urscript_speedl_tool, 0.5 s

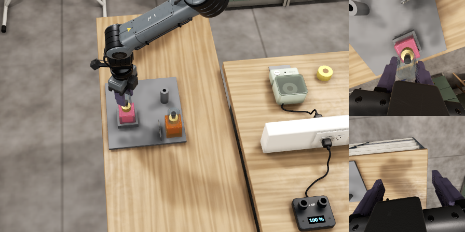R -280 1214 1407, 0 100 0, -21 0 98, 94. L -142 1334 1003, 0 100 1, -47 1 -88, 38. Base. Camera 1474, 1 82 57, 100 -1 0

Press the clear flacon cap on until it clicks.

speedl(in_tool([0.000, 0.000, 0.000, 0.00, 0.00, 0.00]), a=5) # right
rq_move(0) # right
speedl(in_tool([0.001, 0.001, 0.012, 0.00, 0.00, 0.00]), a=5) # left
rq_move(255) # left
set_base([0.000, 0.000, 0.000])
